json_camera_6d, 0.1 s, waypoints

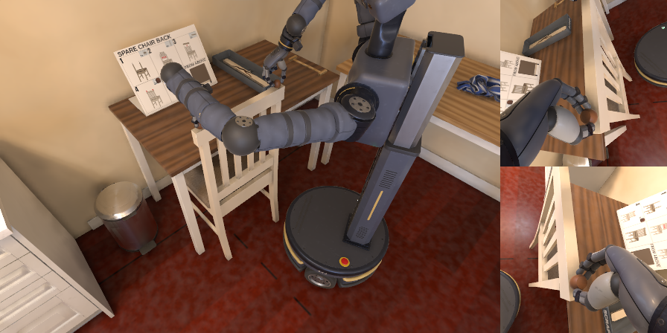R 108 -345 1217, 22 65 73, -97 22 9, 22, tips 14 27 124, 24 65 125, 6 65 125, -10 43 56, -22 42 51. L -177 -158 1055, -7 80 60, -40 53 -75, 22, tips 15 -26 124, 23 -64 125, 6 -63 125, -10 -43 56, -22 -42 51. Base. Camera 1641, -2 -67 -74
{"right": {"position": [0.108, -0.345, 1.217], "rotation": [0.099, 0.726, -0.680, -0.971, 0.221, 0.094], "gripper": 0.022, "thumb": [0.014, 0.027, 0.124], "index": [0.024, 0.065, 0.125], "middle": [0.006, 0.065, 0.125], "ring": [-0.010, 0.043, 0.056], "little": [-0.022, 0.042, 0.051]}, "left": {"position": [-0.177, -0.158, 1.055], "rotation": [0.915, 0.289, -0.282, -0.399, 0.533, -0.746], "gripper": 0.022, "thumb": [0.015, -0.026, 0.124], "index": [0.023, -0.064, 0.125], "middle": [0.006, -0.063, 0.125], "ring": [-0.010, -0.043, 0.056], "little": [-0.022, -0.042, 0.051]}, "base": [0.000, 0.000, 0.000]}

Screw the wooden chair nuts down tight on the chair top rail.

{"right": {"position": [0.109, -0.343, 1.216], "rotation": [-0.448, 0.666, -0.596, -0.872, -0.178, 0.456], "gripper": 0.008, "thumb": [0.017, 0.044, 0.120], "index": [0.023, 0.057, 0.122], "middle": [0.006, 0.056, 0.121], "ring": [-0.010, 0.043, 0.055], "little": [-0.021, 0.041, 0.052]}, "left": {"position": [-0.175, -0.157, 1.056], "rotation": [0.569, 0.602, -0.560, -0.809, 0.289, -0.511], "gripper": 0.008, "thumb": [0.017, -0.045, 0.119], "index": [0.022, -0.055, 0.123], "middle": [0.006, -0.056, 0.122], "ring": [-0.010, -0.041, 0.057], "little": [-0.022, -0.042, 0.051]}, "base": [0.000, 0.000, 0.000]}
